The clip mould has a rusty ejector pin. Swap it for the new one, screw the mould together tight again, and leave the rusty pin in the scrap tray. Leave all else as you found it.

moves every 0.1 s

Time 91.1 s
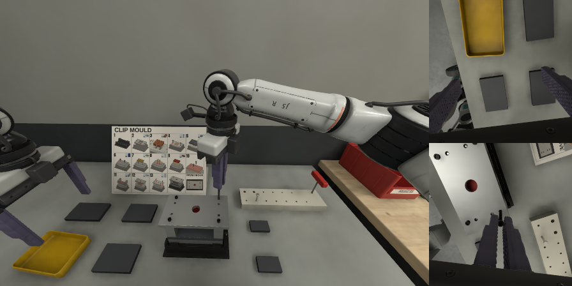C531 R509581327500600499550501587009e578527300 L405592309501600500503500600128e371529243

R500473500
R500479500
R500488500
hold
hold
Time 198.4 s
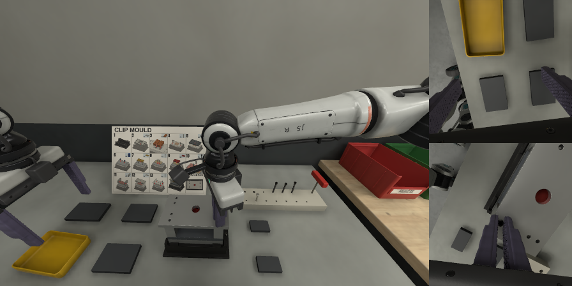C531 R508596308501600500467501594009e582516296 L405592309501600500503500600128e371529243

hold
hold
R500500500500496500500
R500500500500478500500
R500500500500458500500
R500500500500449500500
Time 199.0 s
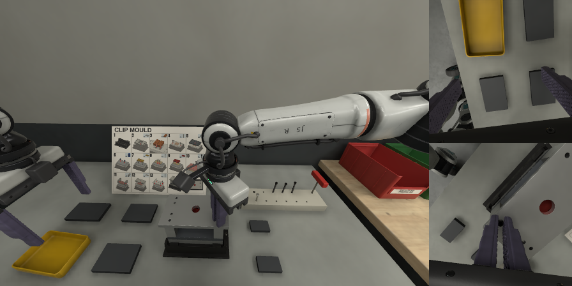C531 R508596308501600500437501578008e582518296 L405592309501600500503500600128e371529243

R500500500500448500500
R500500500500448500500e501507502
R500500500500448500500
R500500500500448500500
R500500500500448500500
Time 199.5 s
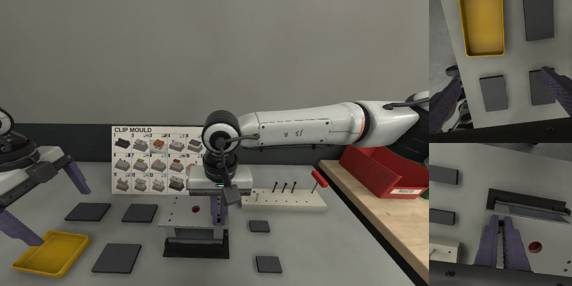C531 R508596307501600501401501490008e583523298 L405592309501600500503500600128e371529243

R500500500500448500500
R500500500500448500500
R500500500500448500500
R500500500500448500500e500504501
R500500500500448500500
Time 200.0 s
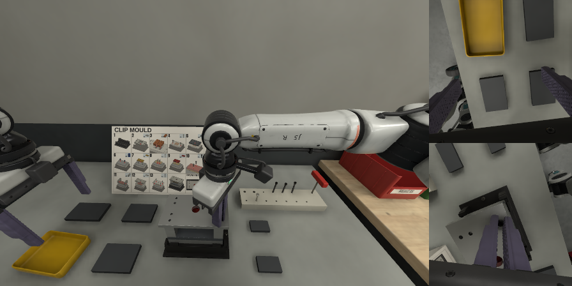C531 R508596307499600501455501411008e583527299 L405592309501600500503500600128e371529243

R500500500500447500500
R500500500500447500500
R500500500500448500500
R500500500500448500500
R500500500500448500500
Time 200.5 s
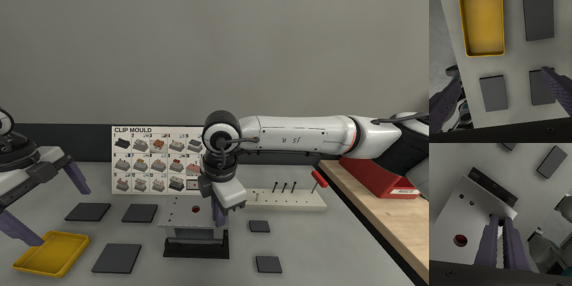C531 R509596307499600500551501414008e583531299 L405592309501600500503500600128e371529243

R500500500500448500500
R500500500500448500500
R500500500500448500500e499500500
R500500500500448500500
R500500500500448500500
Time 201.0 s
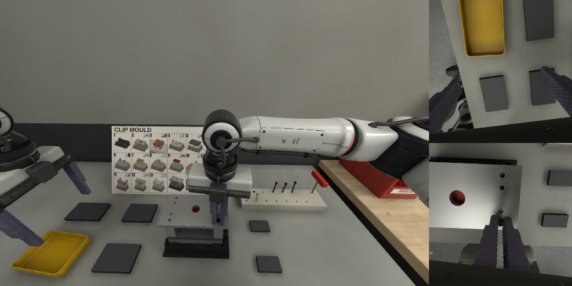C531 R509596308499600499599501486008e583533300 L405592309501600500503500600128e371529243

R500500500500447500500
R500500500501447500500
R500500500501448500500
R500500500500448500500
R500500500500452500514
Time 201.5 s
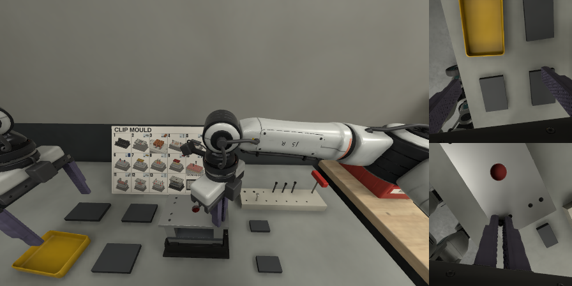C531 R509596309500600499557501582008e583536300 L405592309501600500503500600128e371529243

R500500500500470500509
hold
hold
R500500500500500500500
hold
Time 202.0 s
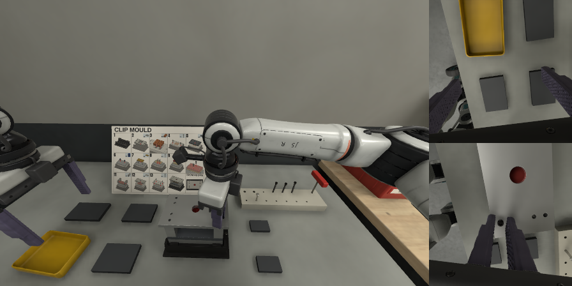C531 R508596309500600499533501594017e583537300 L405592309501600500503500600128e371529243

hold
hold
R500500500500522500500
R500500500500545500500
R500500500500552500500e501492499
R500500500500552500500
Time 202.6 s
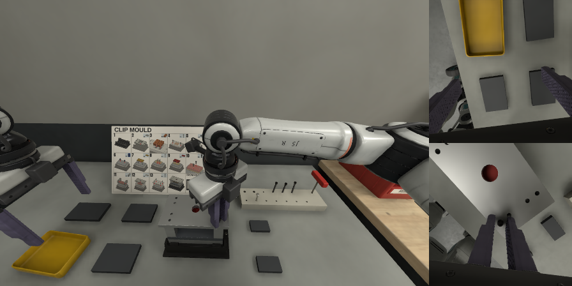C531 R509596309500600499576501565017e583535300 L405592309501600500503500600128e371529243

R500500500500552500500
R500500499500552500500
R500500500500553500500
R500500500500553500500
R500500500500552501500
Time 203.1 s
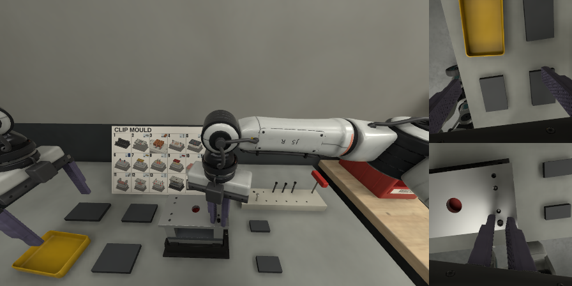C531 R509596308499600500592500461017e583533300 L405592309501600500503500600128e371529243

R500500500500552501500
R500500500500552500500
R499500500500552500500e499492499
R499500500500553501500
R500500500500553501500
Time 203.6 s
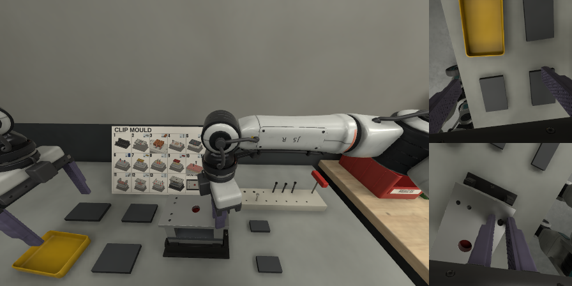C531 R509596307499600501526501403017e583530299 L405592309501600500503500600128e371529243

R501500500500552500500
R500500500500552500500
R499500500500552500500e500491498
R500500500500552500500
R500500500500552500500
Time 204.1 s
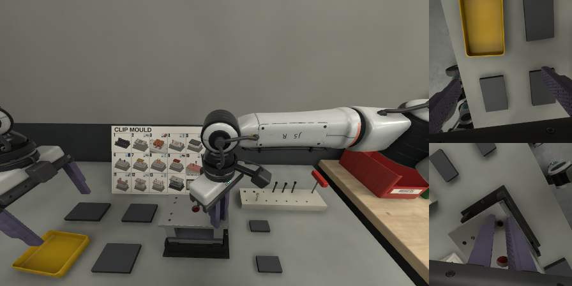C531 R508596307500600501426501433017e583526298 L405592309501600500503500600128e371529243

R500500500500552501500
R500500500500553501500
R500499500500553500500
R500499500500552500500e499488497
R500500500500552500500
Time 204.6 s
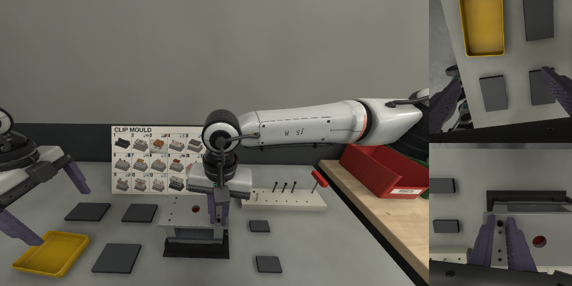C531 R507596308501600501404500527017e583522297 L405592309501600500503500600128e371529243

R500501500500552500500
R500501500500552500500
R500500501500552500500
R500499500500549500500
R500500500500530500500
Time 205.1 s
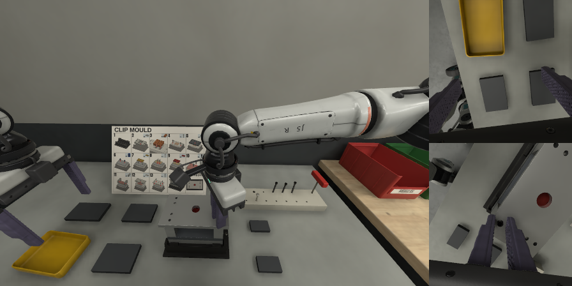C531 R508596308501600500464500593017e582517296 L405592309501600500503500600128e371529243

R500500500500510500500
hold
R500500500500500500483
hold
hold
hold
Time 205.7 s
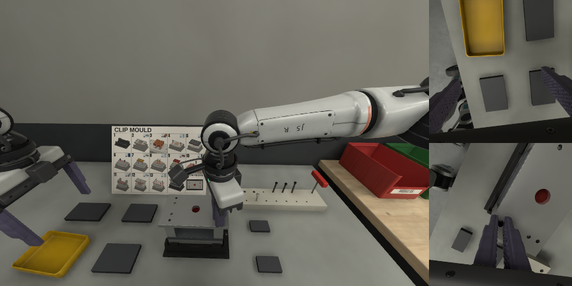C531 R508596308501600500468500595009e581516296 L405592309501600500503500600128e371529243

hold
hold
R500500500500496500500
R500500501500478500500
R500500501500458500500
R500500501500449500500
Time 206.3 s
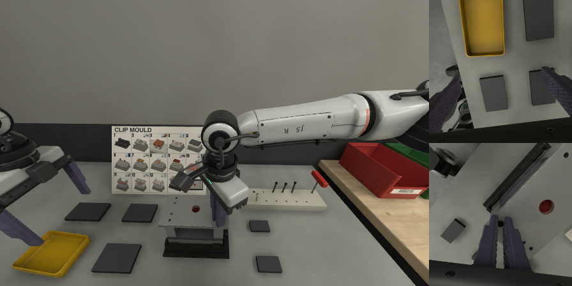C531 R508596308501600500438500579009e582518297 L405592309501600500503500600128e371529243

R500500501500448500500
R500500501500448500500
R500500501500448500500e501504501
R500499501500448500500
R500499501500448500500
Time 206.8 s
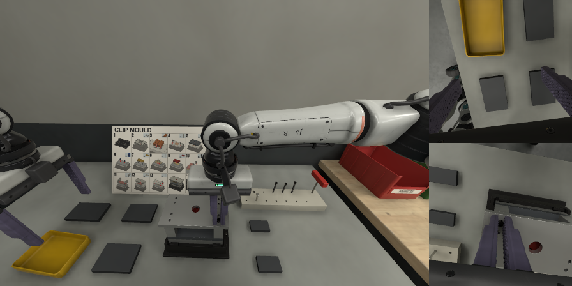C531 R508596307501600501400501491009e582523298 L405592309501600500503500600128e371529243

R500499501500447500500
R500499501501447501500
R500499501500448501500
R500499501500448500500
R500499501500448500500
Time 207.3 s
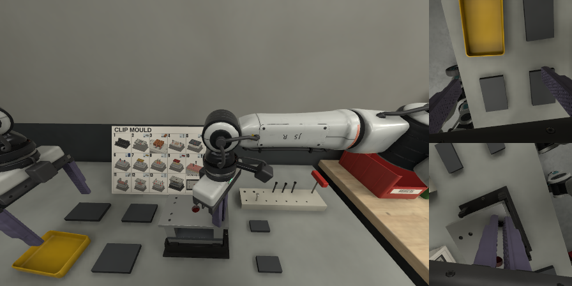C531 R508596307499600501455500411009e583528299 L405592309501600500503500600128e371529243

R500499501500448500500
R500500501501448500500
R500500500501447500500e502502500
R500500500500447500500
R500499500500448500500
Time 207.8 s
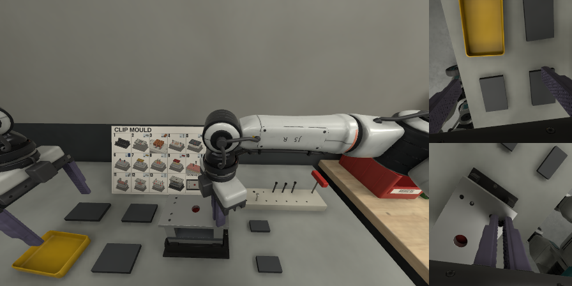C531 R509596307499600500551501414009e583530299 L405592309501600500503500600128e371529243

R500499500500448500500
R500499500500448500500
R500499500500448499500
R500499500500447499500
R500499500500447500500
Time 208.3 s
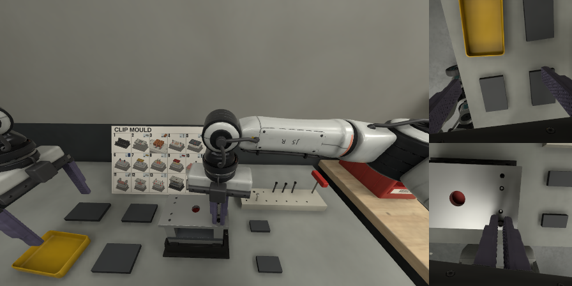C531 R509596308499600499600501497009e583534300 L405592309501600500503500600128e371529243

R500499500500448500500
R500499500500448500500
R500499500500448500500e500500500
R500499500500448500500
R501499500500451500514
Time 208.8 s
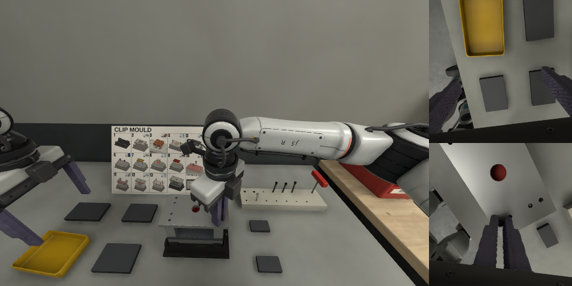C531 R509596309500600499557501582009e583536300 L405592309501600500503500600128e371529243

R501499500501470500508
R501499500501490500500
hold
hold
hold
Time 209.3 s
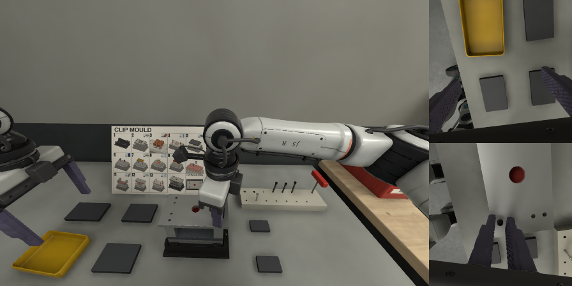C531 R509595309500600499533500594017e583536300 L405592309501600500503500600128e371529243

hold
hold
R499500500500522500500
R499500500500544500500
R500500500500552500500
R500500500499552500500
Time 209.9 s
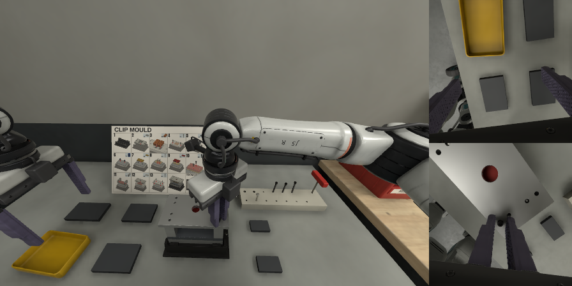C531 R509595309500600499582500557017e583535300 L405592309501600500503500600128e371529243

R500500500499552500500
R500500500500553500500e501493499
R500500499500553500500
R500500499500552500500
R500500500500552500500
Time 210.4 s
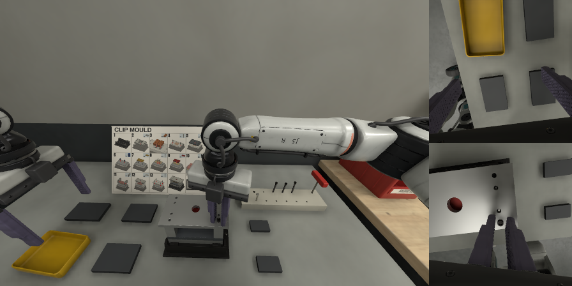C531 R509596308499600500592500461017e583533300 L405592309501600500503500600128e371529243

R500500500500552501500
R500500500500553501500
R500500500500553500500e500493499
R500500500500552500500
R500500500500552500500
